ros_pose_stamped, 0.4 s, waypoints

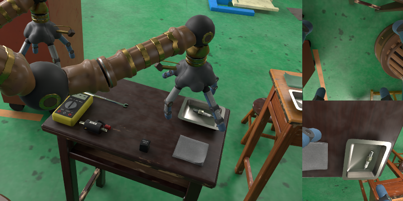R 844 -330 857, 18 2 -98, 98 -11 18, 166, tips 0 -92 179, 146 0 158, 0 94 179, -146 0 158. L 588 216 806, 0 0 -100, 0 -100 0, 195, tips 0 110 179, 110 0 179, 0 -110 179, -110 0 179. Camera 212 -771 1460, 55 55 -63, 76 -65 10
right_pose: {position: {x: 0.8438, y: -0.3304, z: 0.8568}, orientation: {x: 0.740, y: 0.667, z: 0.075, w: 0.051}}
right_gripper: {position: 0.1661}
right_thumb: {thumb_x: 0.0000, thumb_y: -0.0917, thumb_z: 0.1787}
right_index: {index_x: 0.1456, index_y: -0.0003, index_z: 0.1578}
right_middle: {middle_x: 0.0001, middle_y: 0.0940, middle_z: 0.1790}
right_ring: {ring_x: -0.1459, ring_y: -0.0001, ring_z: 0.1575}
left_pose: {position: {x: 0.5877, y: 0.2156, z: 0.8056}, orientation: {x: -1.000, y: 0.000, z: 0.001, w: 0.000}}
left_gripper: {position: 0.1954}
left_thumb: {thumb_x: 0.0000, thumb_y: 0.1098, thumb_z: 0.1788}
left_index: {index_x: 0.1098, index_y: 0.0000, index_z: 0.1788}
left_middle: {middle_x: 0.0000, middle_y: -0.1098, middle_z: 0.1788}
left_ring: {ring_x: -0.1098, ring_y: 0.0000, ring_z: 0.1788}

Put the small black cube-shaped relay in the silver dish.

right_pose: {position: {x: 0.7891, y: -0.3293, z: 0.8538}, orientation: {x: 0.827, y: 0.556, z: 0.074, w: 0.047}}
right_gripper: {position: 0.1413}
right_thumb: {thumb_x: 0.0000, thumb_y: -0.0818, thumb_z: 0.1789}
right_index: {index_x: 0.1454, index_y: -0.0003, index_z: 0.1577}
right_middle: {middle_x: 0.0001, middle_y: 0.0762, middle_z: 0.1792}
right_ring: {ring_x: -0.1459, ring_y: -0.0001, ring_z: 0.1576}
left_pose: {position: {x: 0.5876, y: 0.2154, z: 0.8057}, orientation: {x: -1.000, y: 0.000, z: 0.001, w: 0.000}}
